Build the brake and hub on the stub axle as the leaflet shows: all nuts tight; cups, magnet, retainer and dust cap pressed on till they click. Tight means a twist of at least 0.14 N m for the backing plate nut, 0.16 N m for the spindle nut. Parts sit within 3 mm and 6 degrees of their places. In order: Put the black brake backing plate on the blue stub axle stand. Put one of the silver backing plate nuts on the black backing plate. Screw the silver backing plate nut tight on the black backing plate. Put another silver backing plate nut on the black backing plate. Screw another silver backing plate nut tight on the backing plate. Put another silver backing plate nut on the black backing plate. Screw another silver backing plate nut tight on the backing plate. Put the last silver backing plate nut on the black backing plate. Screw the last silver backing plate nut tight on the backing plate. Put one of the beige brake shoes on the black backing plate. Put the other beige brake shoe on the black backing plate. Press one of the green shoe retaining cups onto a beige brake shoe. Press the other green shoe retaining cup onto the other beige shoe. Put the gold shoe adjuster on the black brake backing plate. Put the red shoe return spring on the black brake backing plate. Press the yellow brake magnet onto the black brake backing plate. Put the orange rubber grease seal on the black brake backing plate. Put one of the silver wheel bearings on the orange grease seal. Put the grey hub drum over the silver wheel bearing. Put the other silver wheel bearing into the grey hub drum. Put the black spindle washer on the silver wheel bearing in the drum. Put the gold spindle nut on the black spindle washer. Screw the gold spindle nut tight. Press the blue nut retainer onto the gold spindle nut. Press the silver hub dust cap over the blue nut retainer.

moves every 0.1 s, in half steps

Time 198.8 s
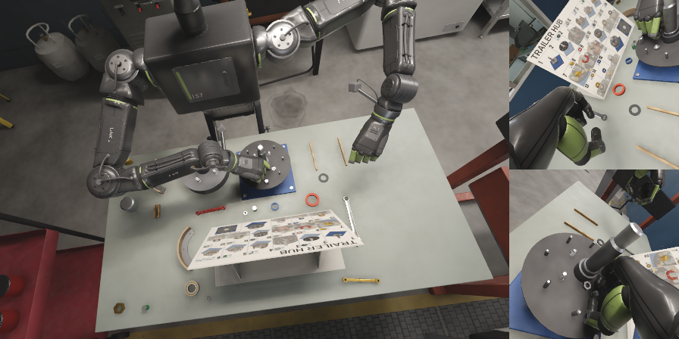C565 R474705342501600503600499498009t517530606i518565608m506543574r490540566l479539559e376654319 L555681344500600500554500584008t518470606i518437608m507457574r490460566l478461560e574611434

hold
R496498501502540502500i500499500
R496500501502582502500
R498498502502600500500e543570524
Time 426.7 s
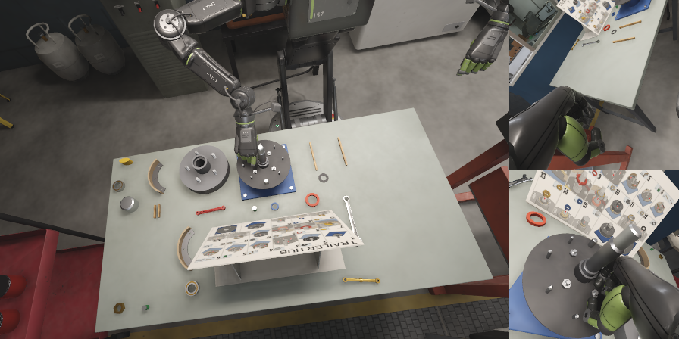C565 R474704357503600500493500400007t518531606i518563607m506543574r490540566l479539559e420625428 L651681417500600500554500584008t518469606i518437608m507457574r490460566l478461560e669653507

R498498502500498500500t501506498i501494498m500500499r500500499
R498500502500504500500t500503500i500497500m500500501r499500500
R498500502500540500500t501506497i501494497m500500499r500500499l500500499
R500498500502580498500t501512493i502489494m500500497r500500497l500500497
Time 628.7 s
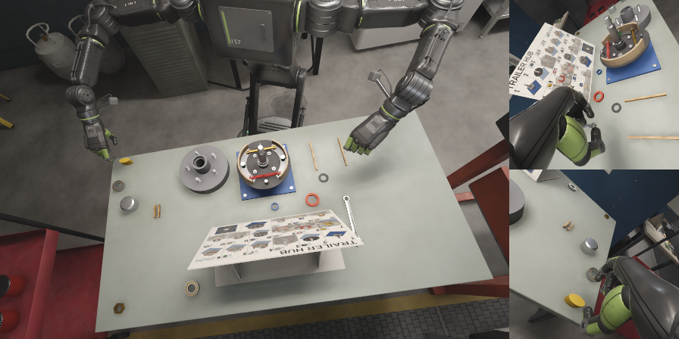C565 R342698368500600497511497401036t517513616i516584620m506545590r490540566l479540560e349634465 L557681351500600500584500555008t517469606i518436607m506457574r490460566l478461560e613630428

Rt501473511i504523509m499552543
Rt501479504i506515502m500550525
Rt498489500i505507499m503533506
Rt497496499m502517500
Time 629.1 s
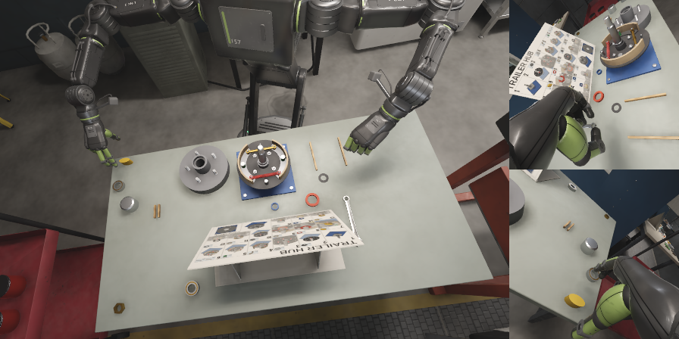C565 R342698368500600497511497401096t517488623i523605624m506600625r490540566l479540560e349634465 L557681351500600500584500555008t517469606i518436607m506457574r490460566l478461560e613630428

Ri501501500
R500500500t499505501i500493501m500492500
R500510500t500517501i500484501m500487500
R501520502t500516501m500488500
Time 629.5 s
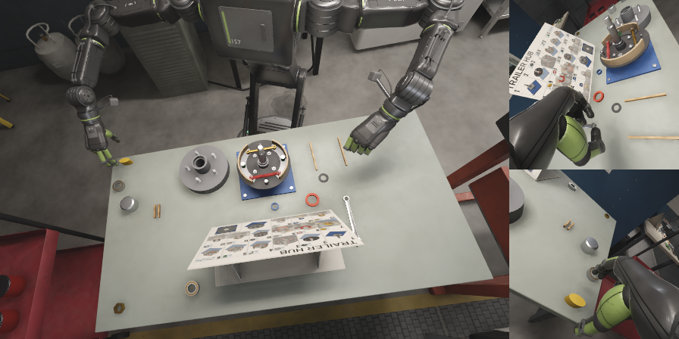C565 R342700368500600497511497401079t515499625i523593625m506594625r490540566l479540560e350635465 L557681351500600500584500555008t517469606i518436607m506457574r490460566l478461560e613630428

R503524501t500512500i500489500m500488500
R503524501t500512500i500487500m500488500
R501524502500502500500t500514500i500487500m500488500
R499524503t500512500i500489500m500489500
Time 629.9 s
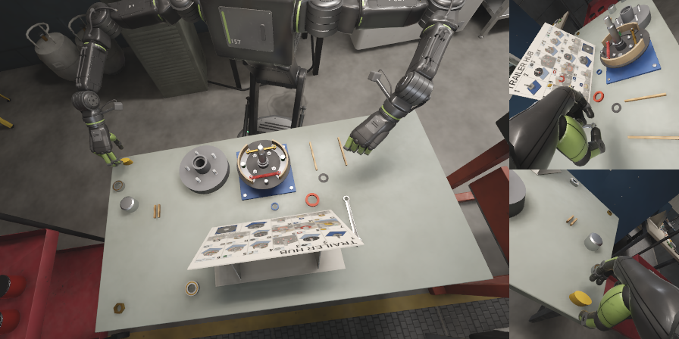C565 R342706368500600497510497401049t515515624i523578625m506580625r490540566l479540560e350636464 L557681351500600500584500555008t517469606i518436607m506457574r490460566l478461560e613630428

Rt501512499i500495500m500494499r500500499l500500499
R501504502t500501500i500497500m500496500r500500501l500499500
Rt500508498i500494499m500494499r500500499
Rt502524493i499485497m500486496r500500497l500500498
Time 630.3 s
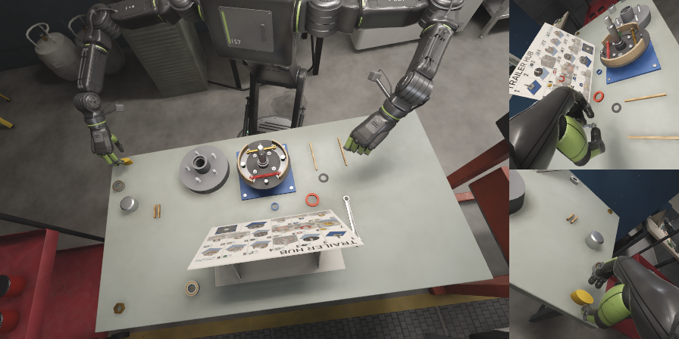C565 R342707368500600497510497401032t515524623i523571625m506572624r490540566l479539559e350637464 L557681351500600500584500555008t517469606i518436607m506457574r490460566l478461560e613630428

Rt500498500i500501500m500501500r499500500l501500500
Rt499490502m500505502r500500501l500500501
R502496499r500500502
hold
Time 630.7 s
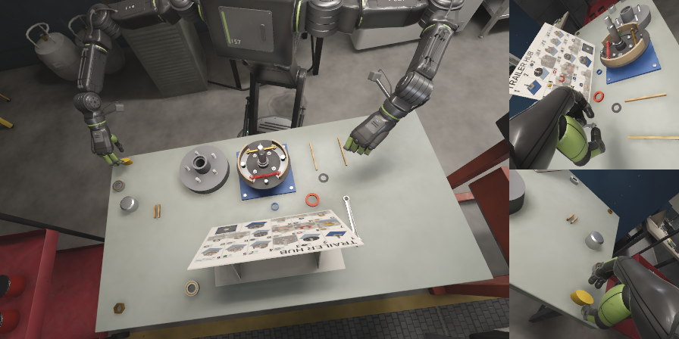C565 R342707367500600497510497401038t515520624i523574625m506574625r490540566l478539560e350637463 L557681351500600500584500555008t517469606i518436607m506457574r490460566l478461560e613630428

hold
hold
R502512499
R501524497
R499530498e500504487
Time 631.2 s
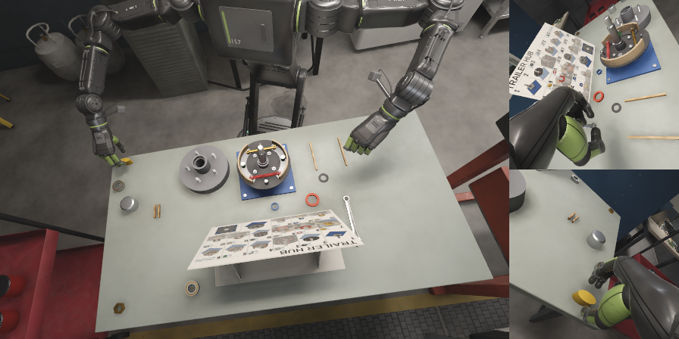C565 R342710367500600497510497401039t515519624i523574625m506574625r490540566l478539560e350638462 L557681351500600500584500555008t517469606i518436607m506457574r490460566l478461560e613630428

R498528501
R500526500
R501526502
R501520502
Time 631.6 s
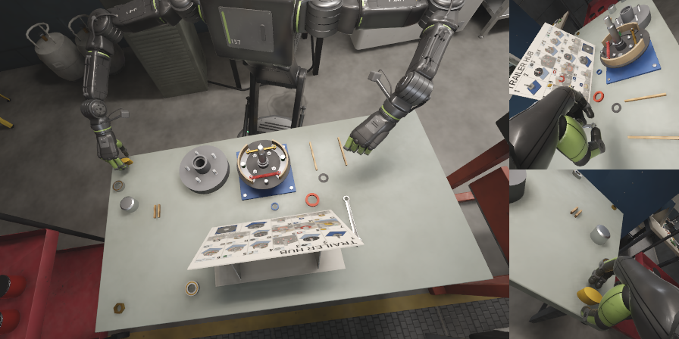C565 R342716367500600497510497401039t515519624i523574625m506574625r490540566l478539560e350640460 L557681351500600500584500555008t517469606i518436607m506457574r490460566l478461560e613630428

R501514502
R501510502
R501508502
hold
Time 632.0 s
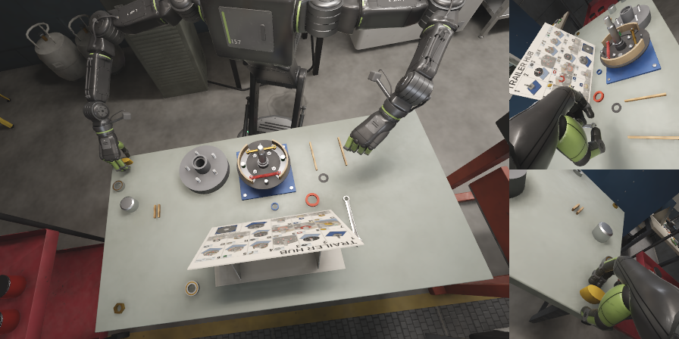C565 R342718367500600497510497401039t515519624i523574625m506574625r490540566l478539560e350641459 L557681351500600500584500555008t517469606i518436607m506457574r490460566l478461560e613630428

hold
hold
R499484503t500505500i500496500m500495500
R499466503
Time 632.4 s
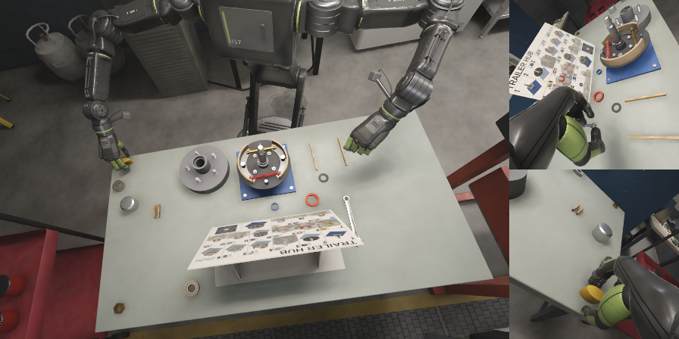C565 R342716367500600497510497401034t515522624i523572625m506571625r490540566l478539560e350640460 L557681351500600500584500555008t517469606i518436607m506457574r490460566l478461560e613630428

R499470503i500496500
Ri500499500
R503496501t501506499i500498500m500497499r500500498l501500498
Rt500501500i501500500m500499500r500500499l501500500
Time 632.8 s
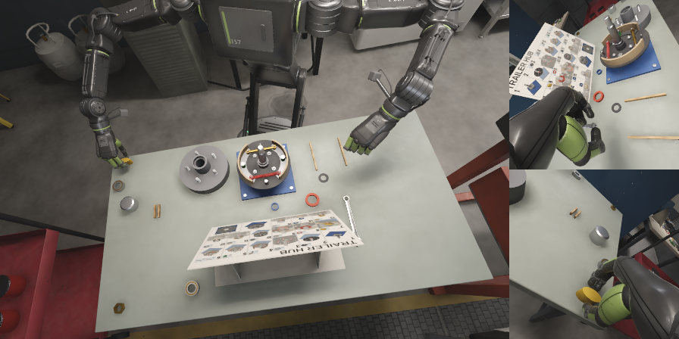C565 R342714367500600497510497401026t515527624i523569625m506567625r490540565l479539559e350639461 L557681351500600500584500555008t517469606i518436607m506457574r490460566l478461560e613630428

Rt500504499i500497499m500497499r500500499l500500499
Rt500502500i500496500m500496500r500500501l500500501
Rt500502501
Rt500501501m500496501
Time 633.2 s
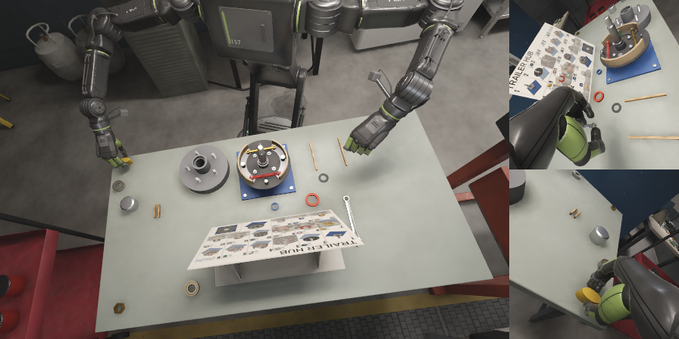C565 R342714367500600497510497401021t515528624i524565625m506564625r490540566l479539560e350639461 L557681351500600500584500555008t517469606i518436607m506457574r490460566l478461560e613630428

Rt500502500i500496500m500501500
Rt500504500m500502500
Rt500504500i500496500
Rt500504500i500501500
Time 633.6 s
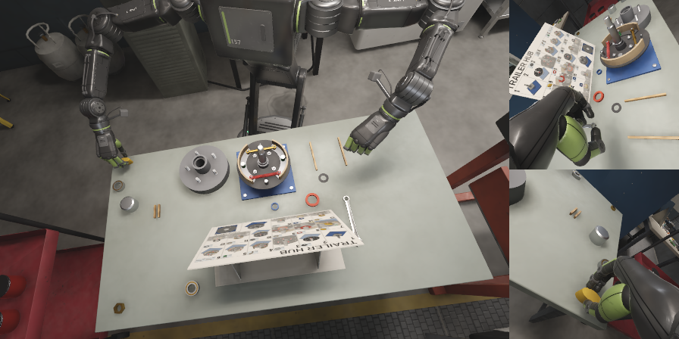C565 R342714367500600497510497401018t515531625i524562625m506565625r490540566l479539560e350639461 L557681351500600500584500555008t517469606i518436607m506457574r490460566l478461560e613630428

Rt500503499i500499499m500497499l500500499
Rt501507498i499496499m500495499r500500498l500500498
Rt501510496i499493498m500494498r500500497l501500497
Rt501510497r500500497
Rt501511497i499493498m500494498r500500497l501501497
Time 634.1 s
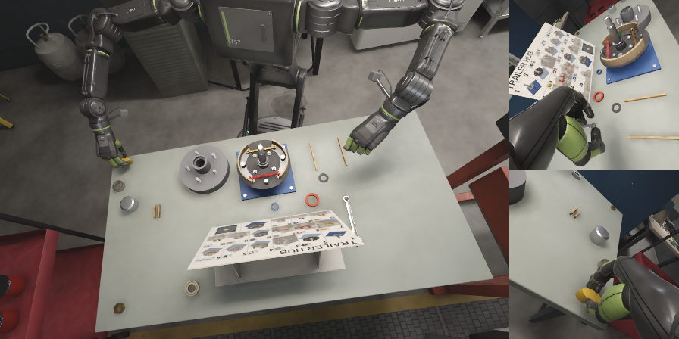C565 R342714367500600497510497401014t515533624i524562625m506563625r490540563l479539557e350639461 L557681351500600500584500555008t517469606i518436607m506457574r490460566l478461560e613630428

Rr500500497
Rr500500497l500500498
R501496502r500500497l500500498
R501492502
